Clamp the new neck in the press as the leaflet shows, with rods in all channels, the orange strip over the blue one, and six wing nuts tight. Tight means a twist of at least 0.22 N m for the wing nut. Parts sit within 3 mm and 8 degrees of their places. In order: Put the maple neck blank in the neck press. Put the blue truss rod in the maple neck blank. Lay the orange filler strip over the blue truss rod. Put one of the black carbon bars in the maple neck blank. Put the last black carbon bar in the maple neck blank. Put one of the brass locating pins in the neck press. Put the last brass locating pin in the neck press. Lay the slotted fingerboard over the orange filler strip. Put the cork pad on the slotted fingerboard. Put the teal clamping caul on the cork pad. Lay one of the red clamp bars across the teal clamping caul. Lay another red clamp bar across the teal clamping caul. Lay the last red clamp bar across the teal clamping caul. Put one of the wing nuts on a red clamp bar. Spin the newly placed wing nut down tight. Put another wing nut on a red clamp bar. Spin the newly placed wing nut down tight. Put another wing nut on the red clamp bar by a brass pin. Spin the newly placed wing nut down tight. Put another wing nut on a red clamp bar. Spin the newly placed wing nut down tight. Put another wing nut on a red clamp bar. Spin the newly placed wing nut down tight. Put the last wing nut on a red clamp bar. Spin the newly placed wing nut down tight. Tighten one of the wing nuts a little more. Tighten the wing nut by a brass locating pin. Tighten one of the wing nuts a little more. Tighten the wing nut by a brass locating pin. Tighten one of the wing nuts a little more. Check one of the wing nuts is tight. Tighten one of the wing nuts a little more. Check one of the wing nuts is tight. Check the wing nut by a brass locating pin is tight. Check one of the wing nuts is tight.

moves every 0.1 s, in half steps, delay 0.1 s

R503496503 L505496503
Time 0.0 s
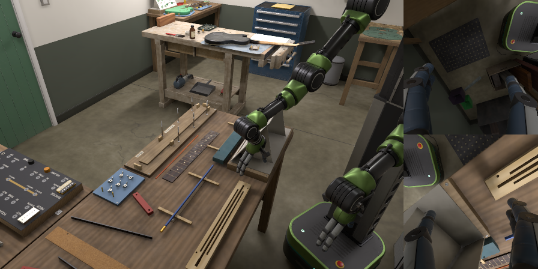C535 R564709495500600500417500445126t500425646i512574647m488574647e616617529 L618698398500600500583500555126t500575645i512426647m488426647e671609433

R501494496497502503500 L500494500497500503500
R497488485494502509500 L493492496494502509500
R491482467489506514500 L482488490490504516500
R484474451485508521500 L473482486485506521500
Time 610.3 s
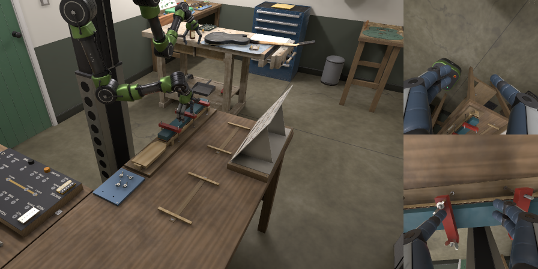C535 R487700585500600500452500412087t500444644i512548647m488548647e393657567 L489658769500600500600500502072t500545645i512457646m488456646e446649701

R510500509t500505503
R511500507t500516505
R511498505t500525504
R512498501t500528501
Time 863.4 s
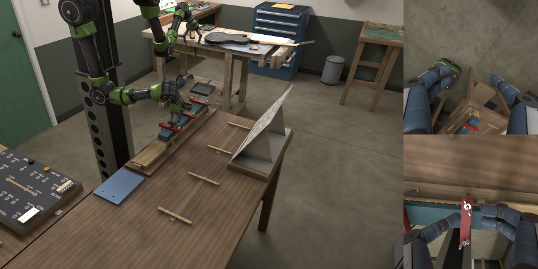C535 R477698558500600499473500404031t500476629i512524630m488523630e388658564 L489658769500600500600500502072t500545645i512457646m488456646e446649701

R526506496500452500500
R518506500500454500500
R510504502500468500500
hold
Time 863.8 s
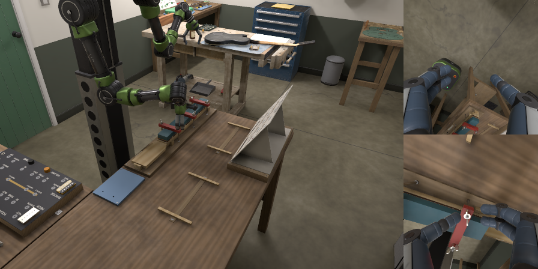C535 R481699557500600499500499400031t500476629i512524630m488523630e398656561 L489658769500600500600500502072t500545645i512457646m488456646e446649701

hold
R496500499
hold
hold
hold
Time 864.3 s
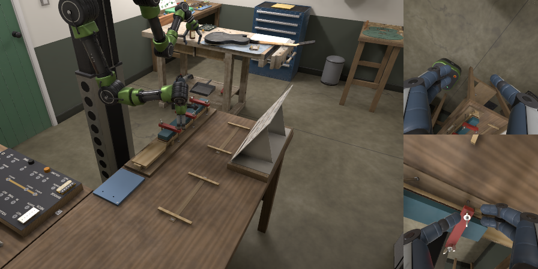C535 R482699557500600499505499400031t500476629i512524630m488523630e399656561 L489658769500600500600500502072t500545645i512457646m488456646e446649701

hold
R498502498
R497506495
R497510493
R495512493
R497514493
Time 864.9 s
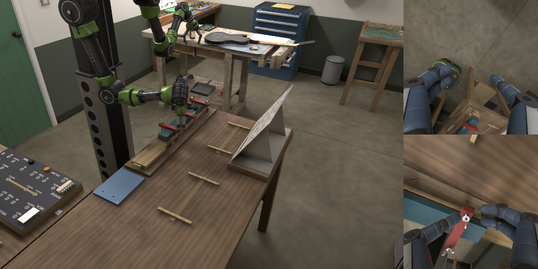C535 R482701556500600499504499400031t500476629i512524630m488523630e399656561 L489658769500600500600500502072t500545645i512457646m488456646e446649701

R497514495
R497512497
R496512499
hold
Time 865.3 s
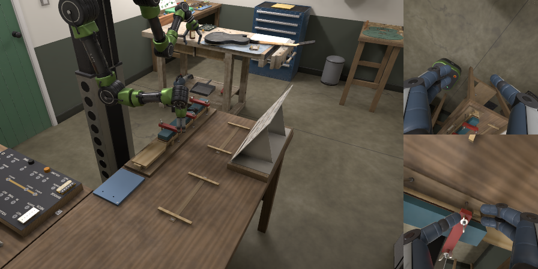C535 R482703556500600499505499400031t500476629i512524630m488523630e399656561 L489658769500600500600500502072t500545645i512457646m488456646e446649701

hold
R498502500
hold
hold
